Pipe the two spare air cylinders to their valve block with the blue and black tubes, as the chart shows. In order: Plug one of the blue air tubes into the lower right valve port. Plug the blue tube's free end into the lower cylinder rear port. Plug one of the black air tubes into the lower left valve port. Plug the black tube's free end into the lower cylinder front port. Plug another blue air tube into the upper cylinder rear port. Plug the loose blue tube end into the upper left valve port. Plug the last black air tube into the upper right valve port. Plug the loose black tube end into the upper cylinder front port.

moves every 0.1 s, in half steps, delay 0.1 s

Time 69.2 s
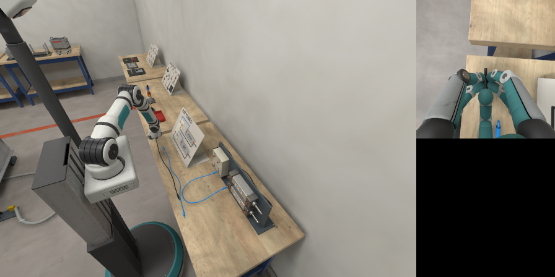C541 R388752555475587543586540468016t500484646i516495647m508507642r512483593l491496642e398608473

R522396467507504512500
R529396465509504513500
R531396465511504514500
R531398467511504514500
R532398470511504512500
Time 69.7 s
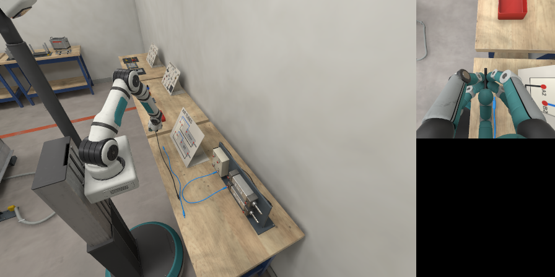C541 R395725547468580550579552468016t500484646i516495647m508507642r512483593l491496642e404586461

R534398470514506510500
R534398470514506510500
R532398470514504510500
R531398467514504508500
R531400467516504509500i500500501
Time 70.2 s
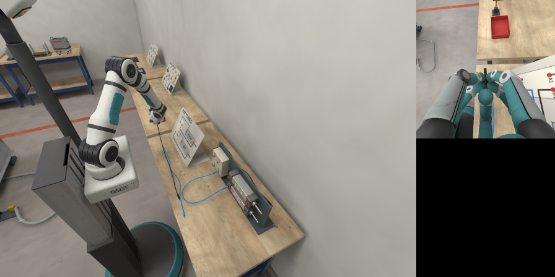C541 R404697540464570561573563472015t500484646i515495646m508507642r512483593l491496641e407568444

R531400465516504509500
R531400465516502509500t500501499i501501501
R531400465514502508500t500502499
R531400465515502506500t500502498i500502499
R530398463515502506500
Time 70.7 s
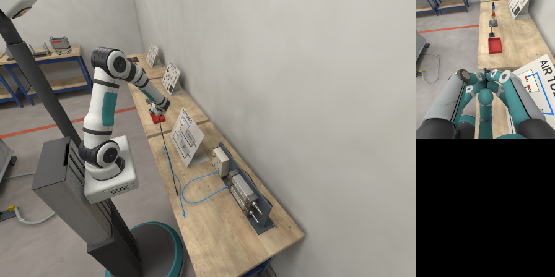C541 R412671532461558572567571479015t500485646i516495647m508507642r512483593l491496641e406556425

R530398463515502506500
R530400463515502506500t500499502i499499500
R530400463515500505500t500498503
R530400463515500505500
R530402461513500504500
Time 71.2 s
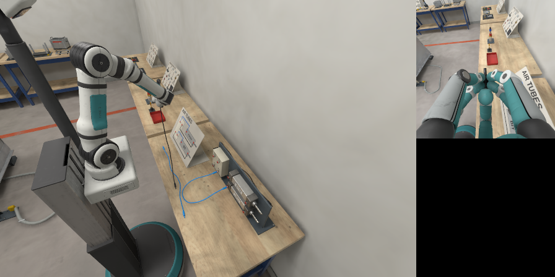C541 R420646524460547579563576487015t500484647i516495647m508507642r512483593l491496641e402550410

R533402460514500502500
R535404458514502502500t500501498
R538406457512502501500
R541408452513504500500
R544410448513504500500
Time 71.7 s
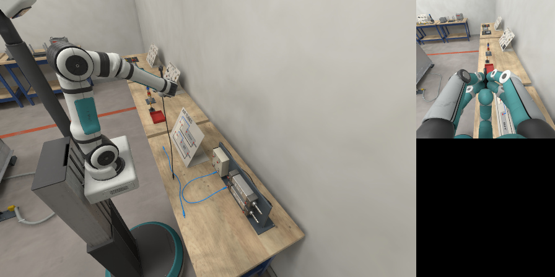C541 R430618512460535585561579496016t500484646i516495647m508507642r512483593l491496641e392547394

R549418446511506499500
R556424444509510498500
R562434439508514500500
R567442436506516500500
R574450434507518498500
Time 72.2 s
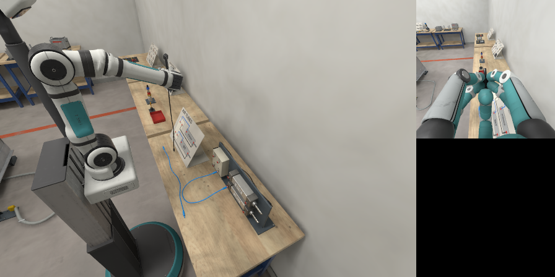C541 R445598498469527591561579497015t500484646i516495647m508507642r512483593l491496641e384547387

R578458433506522500500
R582468433506524500500
R582472433504524499500
R584476433504524499500
R585480431504526499500
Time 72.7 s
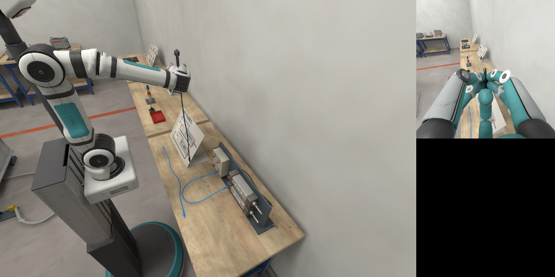C541 R465589482486523596561579490015t500484646i516495647m508507642r512483593l491496641e382547387

R585484431504526499500
R585484431504526499500
R586484429504526499500
R582486428504526499500
R578488425504526499500
